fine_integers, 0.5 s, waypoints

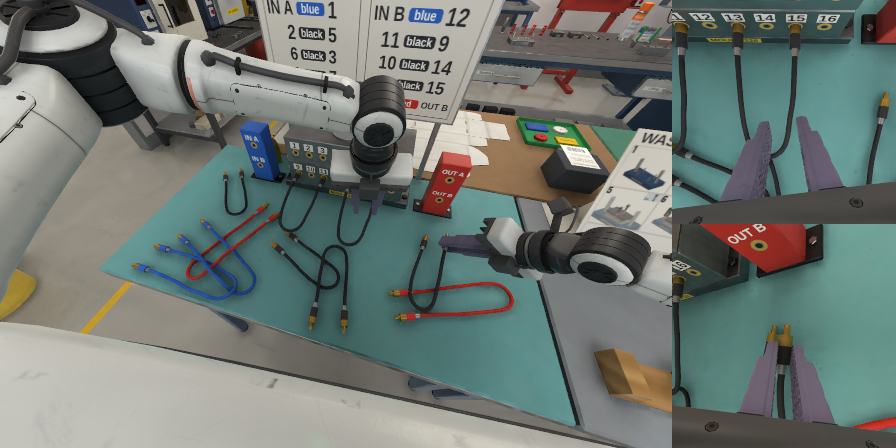R 483 -203 898, 49 44 -75, -19 -79 -58, 15. L 493 7 977, 29 -1 -96, 5 -100 3, 29. Base. Head 10 52. Camera 144 13 1354, 61 11 -79, 17 -98 0
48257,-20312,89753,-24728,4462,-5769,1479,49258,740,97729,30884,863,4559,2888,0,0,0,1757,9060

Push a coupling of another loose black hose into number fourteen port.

48312,-20962,88692,-23406,4114,-5444,36,48713,-7054,96601,30345,-503,4518,2588,-6,1,1,1751,9046
